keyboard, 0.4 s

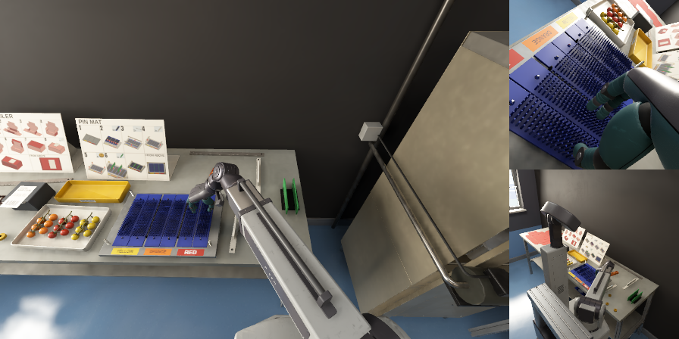R -207 730 491, 0 100 2, -100 0 2, 43, tips 15 20 122, 24 80 123, 6 78 123, -9 32 78, -18 32 70. Base. Head 1 46. Camera 832, 0 72 70, 100 0 0

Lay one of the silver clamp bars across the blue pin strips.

> r8 x4 thumb 0 1 0 index 0 -4 0 middle 0 -4 0 ring 0 -1 1
